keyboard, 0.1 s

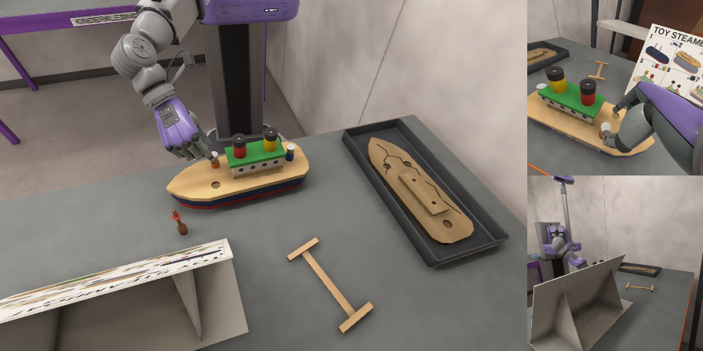R -117 448 423, 40 91 12, 30 0 -95, 20, tips 15 20 122, 15 74 123, 7 35 84, -9 31 78, -18 32 69. Base. Camera 574, 1 79 62, 100 -1 0

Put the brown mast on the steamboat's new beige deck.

> a9 r3 s20 index 0 1 0 middle 0 0 2
